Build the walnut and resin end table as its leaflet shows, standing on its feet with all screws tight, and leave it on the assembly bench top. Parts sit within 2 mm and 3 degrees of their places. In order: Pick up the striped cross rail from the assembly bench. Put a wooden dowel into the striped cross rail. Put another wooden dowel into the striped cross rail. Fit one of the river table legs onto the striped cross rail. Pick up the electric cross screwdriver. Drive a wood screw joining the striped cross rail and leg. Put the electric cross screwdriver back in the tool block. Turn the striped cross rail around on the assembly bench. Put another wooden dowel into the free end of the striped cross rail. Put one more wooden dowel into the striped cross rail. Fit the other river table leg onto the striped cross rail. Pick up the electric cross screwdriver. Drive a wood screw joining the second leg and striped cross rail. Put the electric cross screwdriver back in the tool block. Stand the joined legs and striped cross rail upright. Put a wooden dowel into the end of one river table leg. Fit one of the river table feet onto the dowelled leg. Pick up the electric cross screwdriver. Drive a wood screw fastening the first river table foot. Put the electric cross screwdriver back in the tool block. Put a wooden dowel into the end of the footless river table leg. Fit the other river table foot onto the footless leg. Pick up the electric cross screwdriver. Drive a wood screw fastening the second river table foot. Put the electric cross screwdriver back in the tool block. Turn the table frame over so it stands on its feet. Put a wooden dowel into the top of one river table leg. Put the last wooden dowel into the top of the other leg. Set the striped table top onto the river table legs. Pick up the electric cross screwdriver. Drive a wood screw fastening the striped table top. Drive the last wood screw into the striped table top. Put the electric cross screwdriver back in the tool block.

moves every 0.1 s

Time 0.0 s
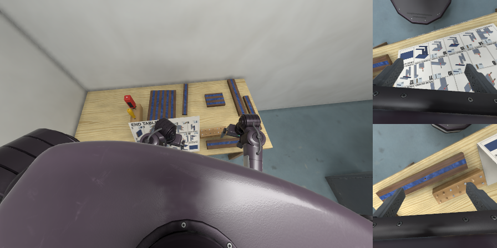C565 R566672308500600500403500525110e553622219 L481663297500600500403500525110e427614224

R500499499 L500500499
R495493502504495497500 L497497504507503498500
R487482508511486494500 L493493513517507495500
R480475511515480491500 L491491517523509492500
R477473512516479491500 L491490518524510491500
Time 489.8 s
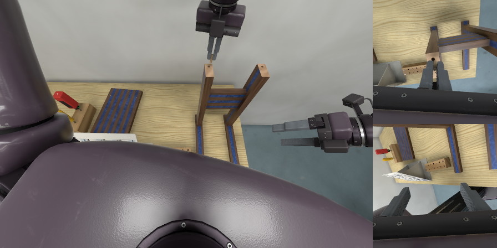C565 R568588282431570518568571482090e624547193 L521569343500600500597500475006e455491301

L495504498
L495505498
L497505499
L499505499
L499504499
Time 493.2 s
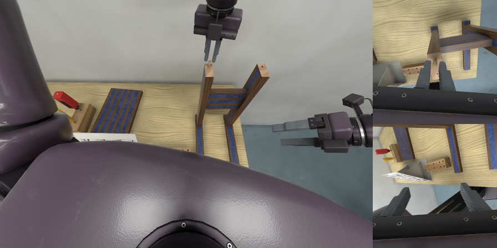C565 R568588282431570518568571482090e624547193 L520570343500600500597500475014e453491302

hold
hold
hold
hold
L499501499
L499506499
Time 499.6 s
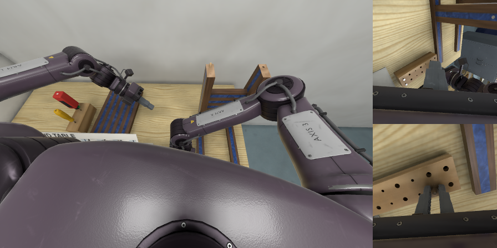C565 R496670283500600500597500475007e559564297 L462622328568571482569430482000e377547278

hold
hold
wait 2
R500498499
R500496499
R500494499
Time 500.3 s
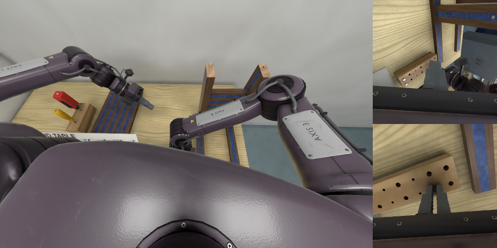C565 R496669283500600500597500475006e559564297 L462622328568571482569430482000e377547278

R501493499
R501492499
R501491499
R501491499
R501492499
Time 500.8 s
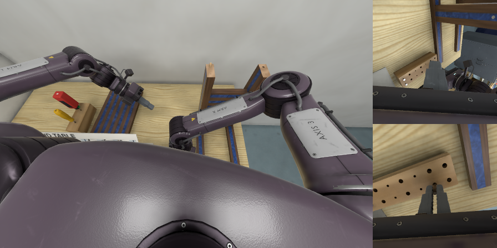C565 R496664283500600500597500475006e560561298 L462622328568571482569430482000e377547278

hold
hold
hold
R501481500
R503461501
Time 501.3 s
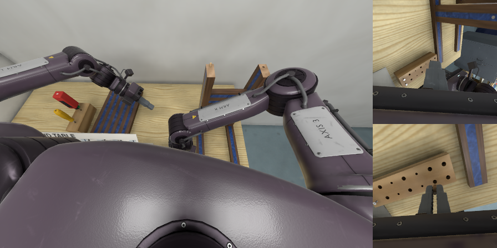C565 R496658283500600500597500475006e561559298 L462622328568571482569430482000e377547278

R510450506e515468502
R517446512500500500500e520452500 Le501500502
R521445515e522443495
R523446516500500500500e525443489
R523446516e526446483
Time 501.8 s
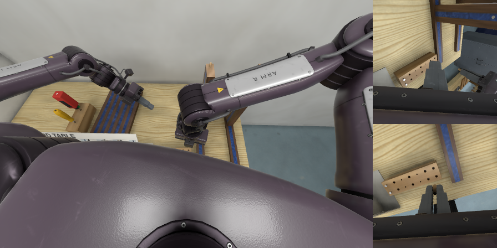C565 R506628291499600501597501475006e572533296 L462622328568571482569429482000e377548278

R523446516e527449478
R523446516e528459476
R524447517500500500500e525461472
R526448518e522462469
R527448519e520468468
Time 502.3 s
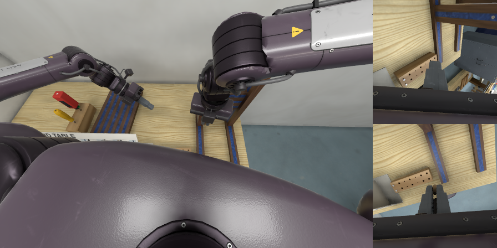C565 R519599301499600501597501475006e587509281 L461622328568571482569430482000e377548278

R528450521e514468466
R529452523e508470467
R530453525e502471469
R531456527e494472471
R534459529e489476476
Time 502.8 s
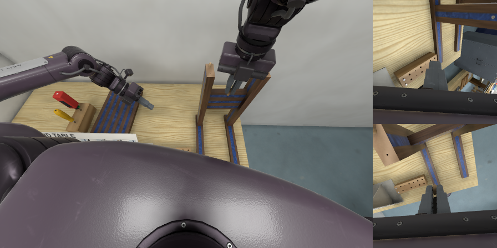C565 R535573315499600501597501475006e591493263 L461622329568571482569430482000e377547278

R536463531e488483485
R538469532e486489494
R541475533e483492502
R544481535
R545488535500500499500
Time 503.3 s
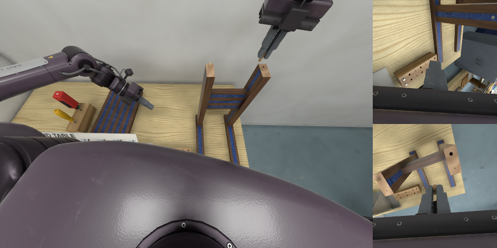C565 R558559334499600500597501475006e584487259 L461622329568571482569430482000e377547278

R539502530
R530515522
R517520511
R506519502
R501514497
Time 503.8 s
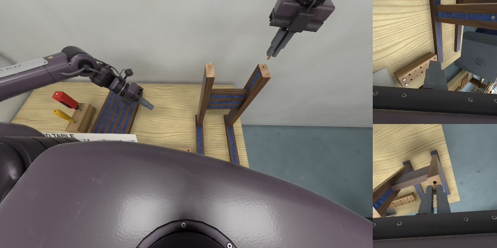C565 R568567343500600500597500475006e583491266 L461622328568571482569430482000e376548278

R500508497
hold
R501501499
R501501499
hold
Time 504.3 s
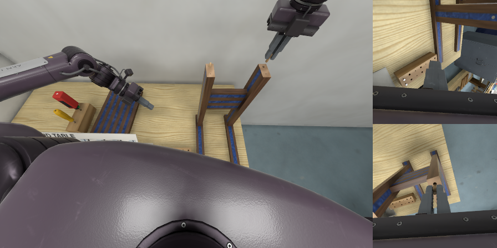C565 R568569343500600500597500475006e584492266 L461622328568571482569430482000e377548278

hold
hold
hold
R500502496
R500505495
R500505496
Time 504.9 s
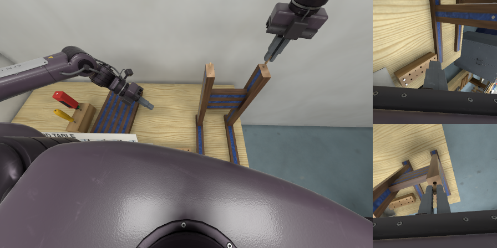C565 R568570342500600500597501475006e585492266 L461622328568571482569430482000e377548278

R501505498
R501505499
R501505498
R501504498
R501504498
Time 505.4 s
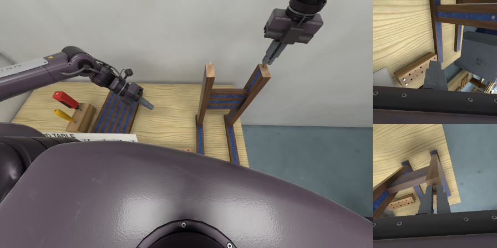C565 R568573342500600500597500475006e587493266 L461622328568571482569430482000e377548278

R501504498
R501504498
hold
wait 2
R501505498
R501507498
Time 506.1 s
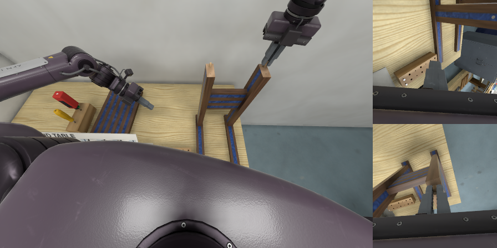C565 R568574342500600501597501475006e587494267 L461622328568571482569430482000e377548278

R501508498
hold
hold
R501504498499500500514
R501504498499500500508
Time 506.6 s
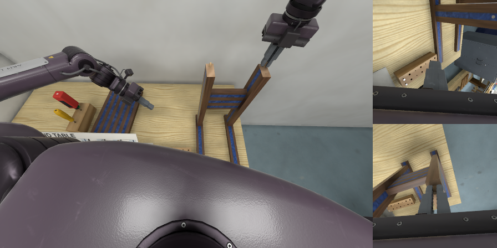C565 R568575342500600500597500475006e587494268 L461622329568571482569430482000e377547279

hold
R501504498500500500500
hold
hold
R500497497
